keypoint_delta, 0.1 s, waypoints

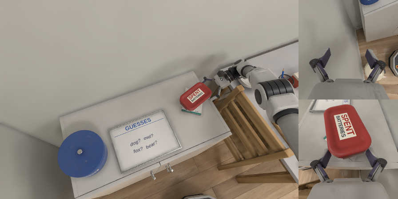R 300 825 446, -76 54 -35, -42 0 91, 96. L -274 611 -393, -42 67 61, 90 39 19, 96. Camera 865, 1 90 44, 100 -1 0

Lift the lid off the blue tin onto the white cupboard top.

R520470510499500500499500500 L500500499500499500500499500
